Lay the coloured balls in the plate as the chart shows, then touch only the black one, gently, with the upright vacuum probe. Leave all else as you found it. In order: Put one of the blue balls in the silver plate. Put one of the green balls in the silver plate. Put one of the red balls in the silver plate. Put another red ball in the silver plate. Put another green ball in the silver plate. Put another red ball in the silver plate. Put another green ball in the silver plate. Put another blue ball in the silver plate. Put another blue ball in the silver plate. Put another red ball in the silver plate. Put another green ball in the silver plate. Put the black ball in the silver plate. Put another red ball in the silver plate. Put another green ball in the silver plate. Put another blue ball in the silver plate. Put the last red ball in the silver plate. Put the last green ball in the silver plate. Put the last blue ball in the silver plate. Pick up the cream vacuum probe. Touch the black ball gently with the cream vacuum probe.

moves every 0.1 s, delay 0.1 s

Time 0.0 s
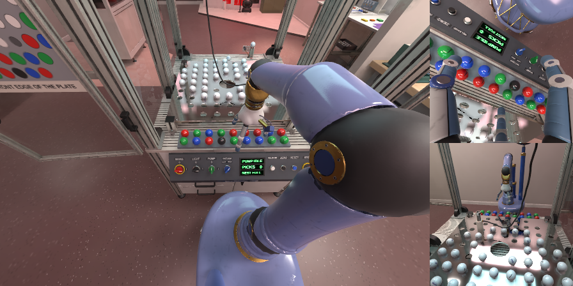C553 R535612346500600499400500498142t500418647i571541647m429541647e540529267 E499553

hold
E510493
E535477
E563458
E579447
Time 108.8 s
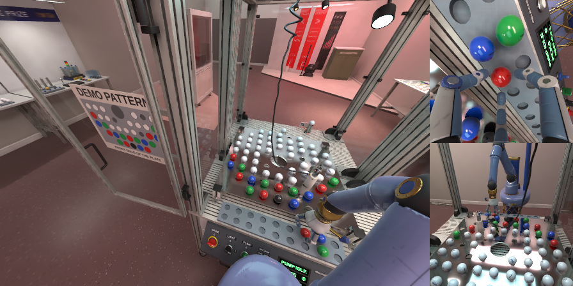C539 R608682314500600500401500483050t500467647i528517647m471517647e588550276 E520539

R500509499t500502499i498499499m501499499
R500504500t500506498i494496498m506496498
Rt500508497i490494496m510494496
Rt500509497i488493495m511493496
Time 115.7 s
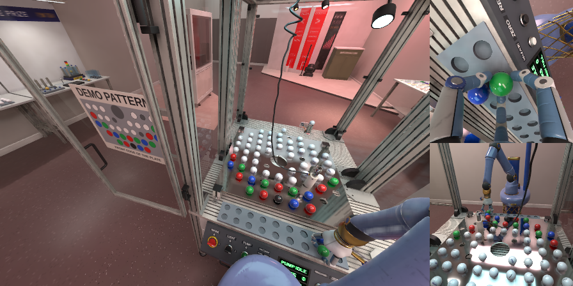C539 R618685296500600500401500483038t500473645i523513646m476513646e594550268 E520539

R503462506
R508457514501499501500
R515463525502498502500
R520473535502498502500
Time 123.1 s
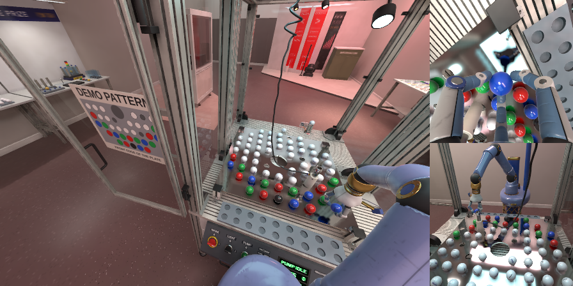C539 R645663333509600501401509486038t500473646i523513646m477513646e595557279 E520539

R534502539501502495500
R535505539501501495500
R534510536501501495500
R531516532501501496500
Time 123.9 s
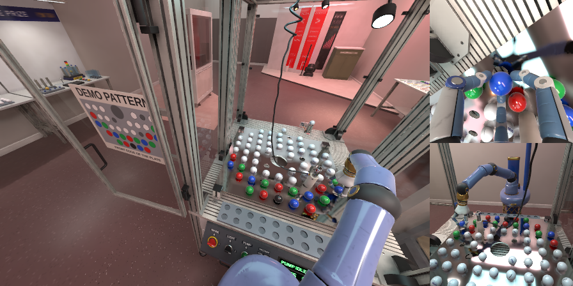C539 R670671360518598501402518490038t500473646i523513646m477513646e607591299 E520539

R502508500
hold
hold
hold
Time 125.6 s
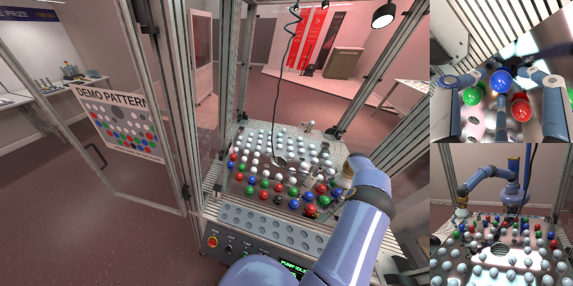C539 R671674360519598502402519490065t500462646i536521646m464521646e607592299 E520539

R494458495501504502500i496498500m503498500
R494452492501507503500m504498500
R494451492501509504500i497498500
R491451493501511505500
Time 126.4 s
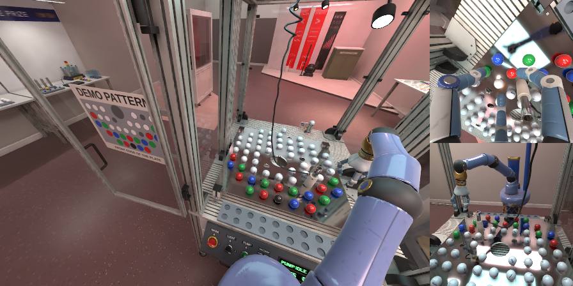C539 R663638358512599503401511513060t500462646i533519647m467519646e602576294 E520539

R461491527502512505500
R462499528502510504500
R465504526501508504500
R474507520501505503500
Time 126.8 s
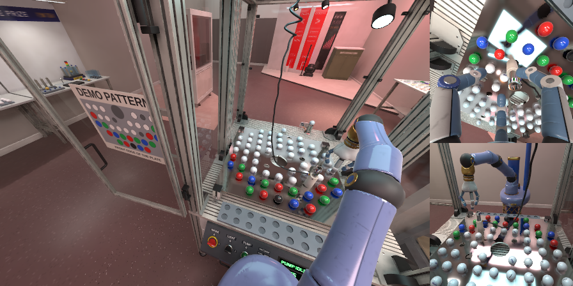C539 R647633368506600504405504530060t500462646i533519647m467519646e596575299 E520539

R485509512
R493508504500500501500
hold
hold
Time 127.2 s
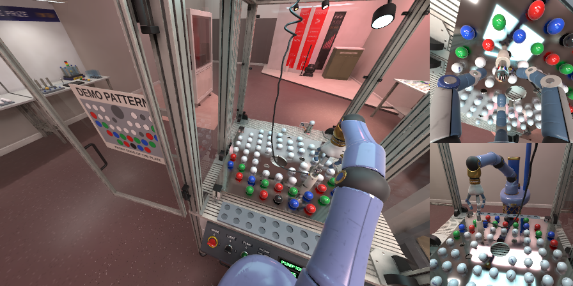C539 R639636374503600504406502534060t500462646i533519647m467519646e593576302 E520539

R500500500
hold
R500503500t500504500i496498500m504498500
R501509500
R501516499t500504500i496498500m504498500
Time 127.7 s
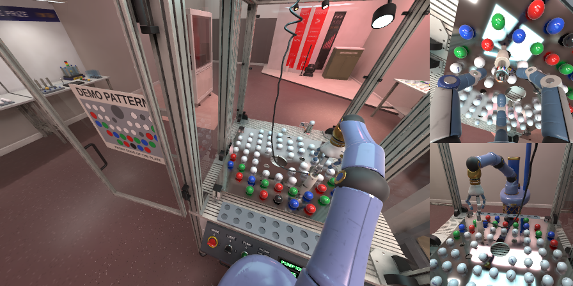C539 R639637374503600504406501534059t500463646i533519647m467519646e593577302 E520539

R501521499t500504500i496497500m504498500
R500522499t500504500i496497500m503498500
R500520500t500504500i496497500m503498500
R500514500t500504500i496498500m503498500
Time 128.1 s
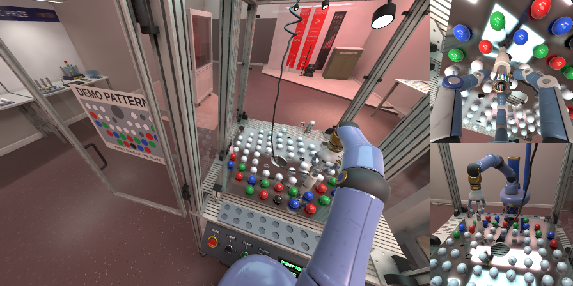C539 R639645374503600504406501534048t500469646i527516647m472516646e594577302 E520539

R500507500t500504500i496498500m503498500
R500503500t500504500i496498500m503498500
Rt500504500i496498500m503498500
Rt500504500i496498500m503498500
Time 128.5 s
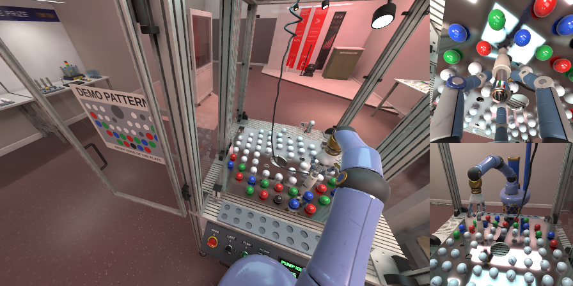C539 R639649374503600504406501534038t500473646i523513647m475514646e595578302 E520539

Rt500504500i496498500m503498500
Rt500504500i496498500m503498500
Rt500504500i496498500m503498500
Rt500504500i496497500m503498500
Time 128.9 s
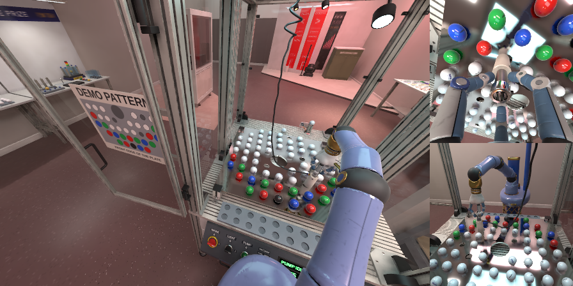C539 R639649374503600504406501534029t500478646i519511647m479512646e595578302 E520539

Rt500504500i496497500m503498500
Rt500499500i500500499m503498500
Ri500500499m504498500
hold
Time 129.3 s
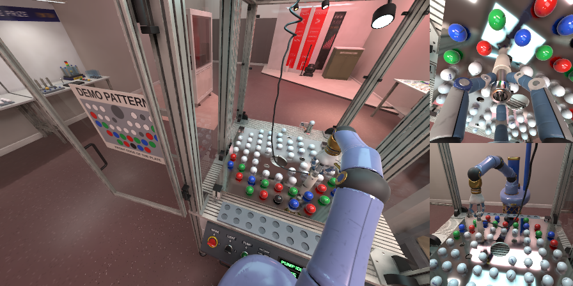C539 R639649374503600504406501534023t500480647i516510647m482510646e595578302 E520539

Rt500504499i495497499m503499499
Rt500509497i489494496m508495496
Rt500508497i490494496m508496496
R500499500t500508497i489494494m510495495
R500498500t500509496i488493493m512494494
R500494500t500510495i487492492m512493493
R500487499i486492492m513493493
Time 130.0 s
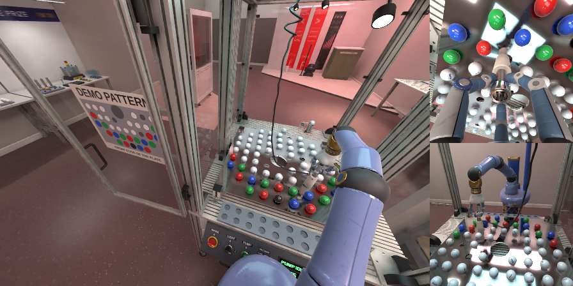C539 R639649374503600504406501534020t500482646i515509646m484509646e594578302 E520539

R499478499t500512495i484491491m515492492
R499468499t500513494i482490489m517491490
R492469496t500514494i481489489
R479479490
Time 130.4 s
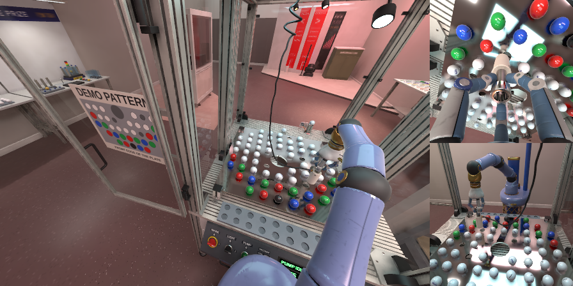C539 R639639374503600504406502534019t500482646i515509646m484509646e594576302 E520539

R469488486
R465494484
R464498484
R464498483
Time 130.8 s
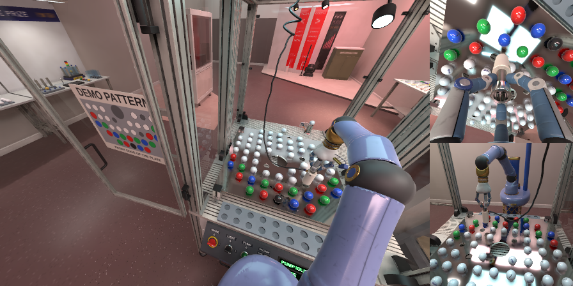C539 R626635368504600504406502534019t500483646i515509646m484509646e587562295 E520539

R464498483
R464498484
R465498484
R465498484
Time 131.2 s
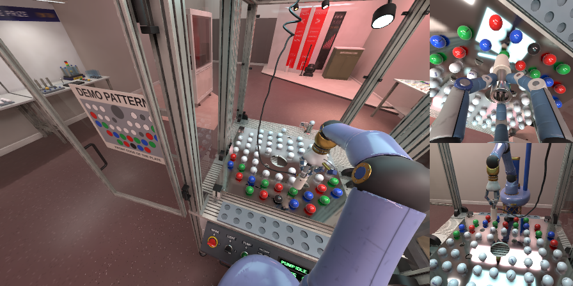C539 R610635361504600505406502534019t500483646i515509646m484509646e578551286 E520539

R464498484
R464498484
R467499485
R472501486
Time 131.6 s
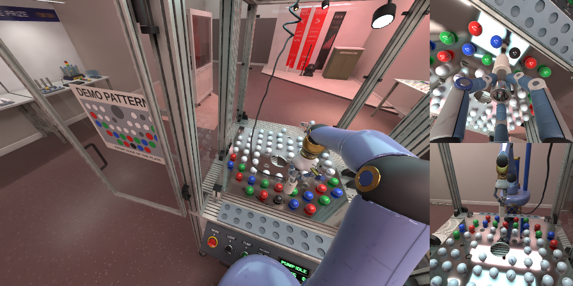C539 R595635354504600505406502534019t500483646i515509646m484509646e570544279 E520539

R479504490
R487505495
R494504498
hold
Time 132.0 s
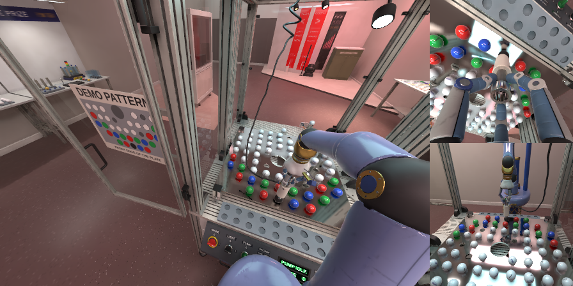C539 R587637350503600504406502534019t500483646i514509646m484509646e566542275 E520539

hold
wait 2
R500501499
R500504499500500501500i481488488m518492490
R501505500
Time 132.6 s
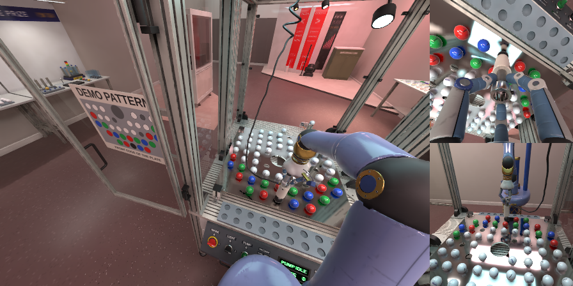C539 R587638350503600504406502534019t500483646i514509646m484509646e566542276 E520539

R501505500
R501505499
R500504499
R500503500
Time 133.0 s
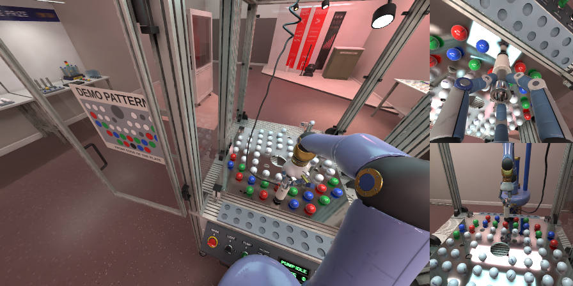C539 R587641350502600504406501534019t500483646i514509646m484509646e567542277 E520539

R500502500
R500501500
R500500499
hold
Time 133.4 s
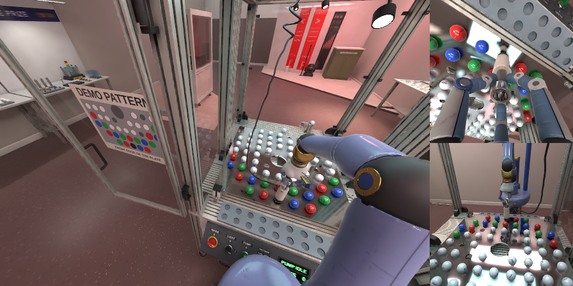C539 R587643350502600504406501534019t500483646i514509646m484509646e567543277 E520539

hold
R500500500
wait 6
R500491500
R501483501
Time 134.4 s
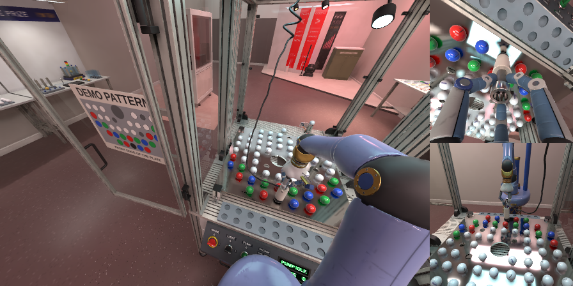C539 R587643350502600504406501534019t500483646i514509646m484509646e567543277 E520539

R511480505
R522482510
R532490514
R536496516t499513493m517493491
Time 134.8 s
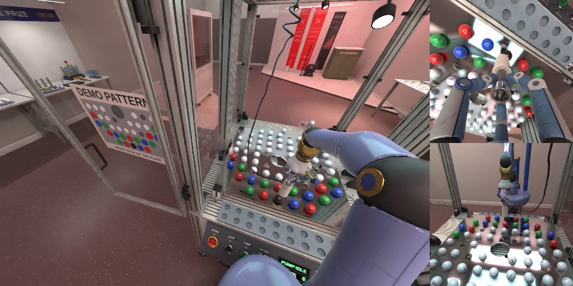C539 R592636352502600504406501534019t500483646i515509646m484509646e568543277 E520539

R537498516
R537498517
R538499517
R538499517
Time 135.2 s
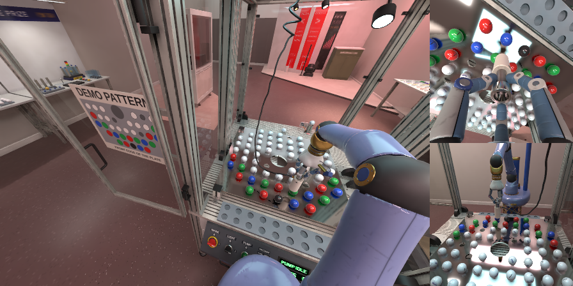C539 R608635359502600503406501534019t500483646i515509646m484510646e577549285 E520539

R538499516
R538498516
R537499517
R536500517
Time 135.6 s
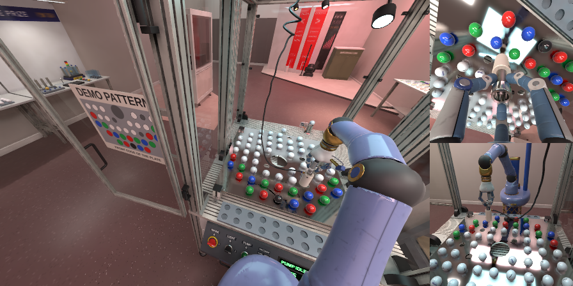C539 R624635367502600503406500534019t500483646i515509646m485510646e586560293 E520539

R532504514
R526507511
R515509507
R505509503
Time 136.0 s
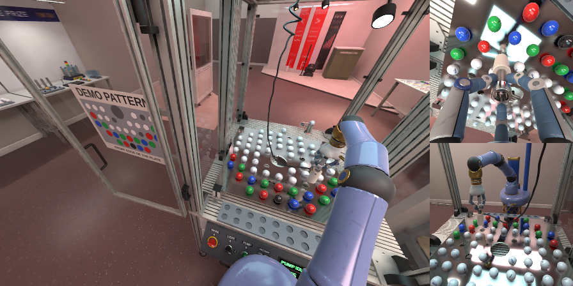C539 R638637373502600503406500534019t500483646i515509646m485510646e593575301 E520539

R501505500
hold
R500499500
Rt499513494i480489487m517492491
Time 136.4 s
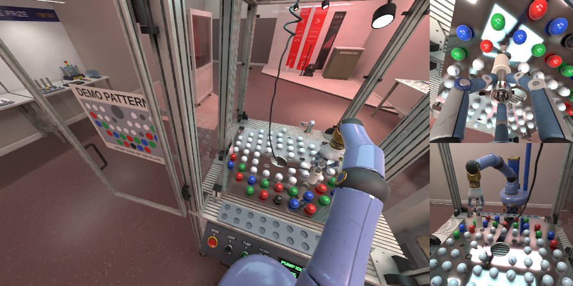C539 R639640374502600504406501534019t500483646i515509646m485510646e594577302 E520539

hold
hold
hold
R500498499
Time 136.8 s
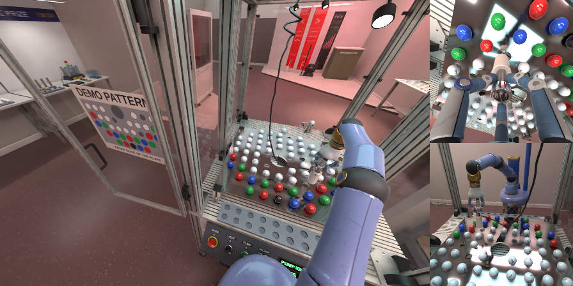C539 R639640374502600504406501534019t500483646i514509646m484510646e594577302 E520539

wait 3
R499502499500500501500
R499505499500500502500
R500509500
R500511500500500501500
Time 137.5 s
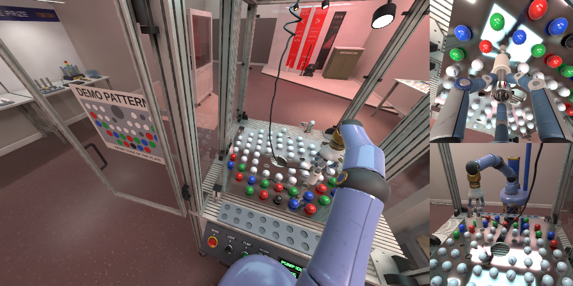C539 R639642373501600504406499534019t500483646i514509646m484510646e595578302 E520539

R499511499
R500510500
R500508500
R500506500
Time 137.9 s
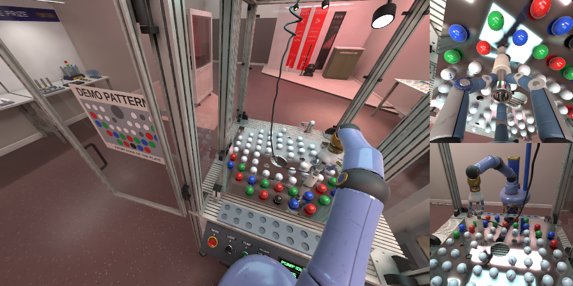C539 R639647374500600504406499534019t500483646i514509646m484510646e595579302 E520539

R500503499
R500501499
hold
R499499500
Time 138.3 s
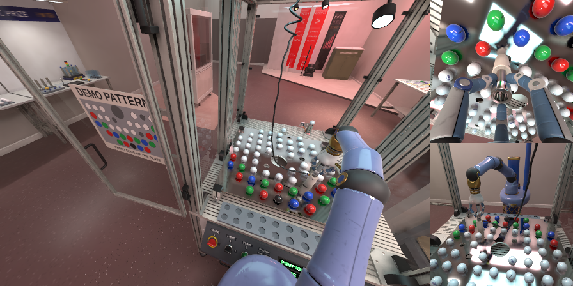C539 R639649373500600504406499534019t500483646i514509646m484510646e596579302 E520539

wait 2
R500500500t499510496i484491491m513494494
Rt500503498i494497497m504498498
Rt500499500i501500500m499500500
Rt500499500i501501500m499501500
Rt500498500i501501500m499501500
Rt500498500i501501500m498501500
Rt500494500i505503500m495503500
Rt500489500i511506499m490505500
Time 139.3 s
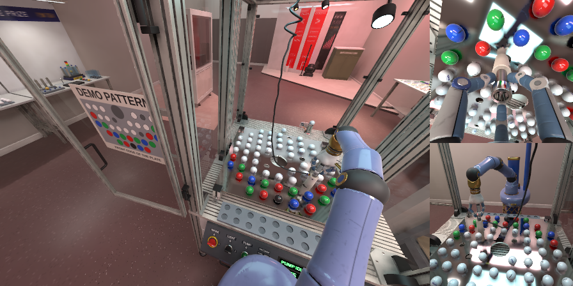C539 R639649374500600504406499534025t500480646i517511647m482511646e596579303 E520539

Rt500484500i515508499m486507500
Rt500482500i516509500m484509500
Rt500482500i517509500m483509500
Rt500482500i517509500m483510500
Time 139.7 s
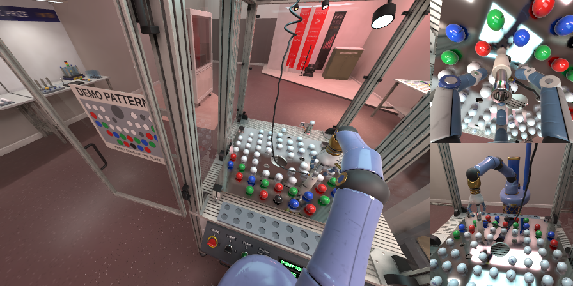C539 R639649374500600504406499534061t500461646i533520646m467519646e596579303 E520539

Rt500484500i515508500m485508500
hold
Rm495503500
hold
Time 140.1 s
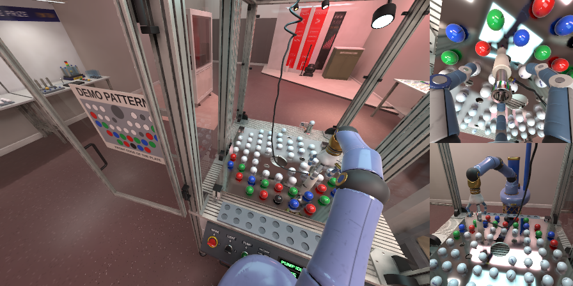C539 R639649374500600504406499534097t500443646i549528646m451528647e596579303 E520539

R500498500
R500487500
R499473498
R495464493
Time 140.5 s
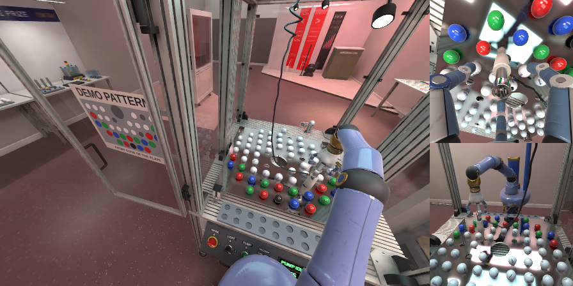C539 R639646374500600504406499534099t500442646i550529646m450529647e595579302 E520539

R489463486
R480475474
R472489463
R469498457499500501500
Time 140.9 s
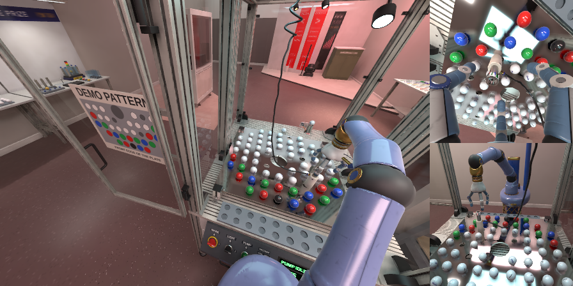C539 R633634365500600504406499534099t500442646i550529646m450529647e591566295 E520539

R468500457498500501500
R468501458
R468501458498500500500
R469501458
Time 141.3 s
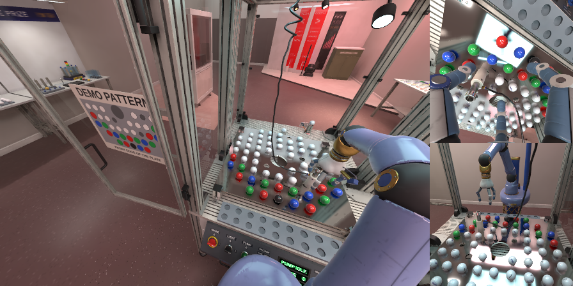C539 R619634347500600503406499534099t500442646i550529646m450529647e581548279 E520539

R469501458498500501500
R469500459498500501500
R470500461498500501500
R476501468498500501500
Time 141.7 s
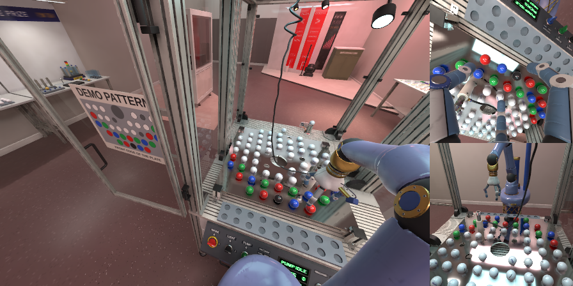C539 R606634329501600502406500534099t500442646i550529646m450529647e569539265 E520539

R482501476
R488500484
R491500489
R495500495
